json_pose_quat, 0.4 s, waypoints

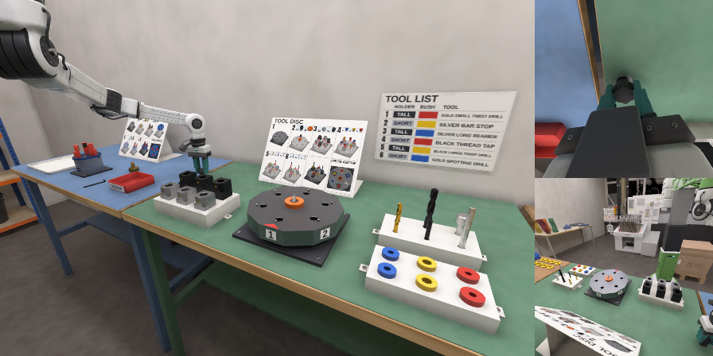R 839 -107 43, 0 0 -100, -8 -100 0, 34. Base. Camera -125 -709 415, 90 26 -36, 27 -96 -4
{"arm": {"position": [0.839, -0.107, 0.043], "rotation": [0.000, -0.999, 0.040, 0.001], "gripper": 0.034}, "base": [0.000, 0.000, 0.000]}

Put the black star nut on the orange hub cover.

{"arm": {"position": [0.768, -0.217, 0.113], "rotation": [0.002, -0.997, -0.081, 0.002], "gripper": 0.000}}
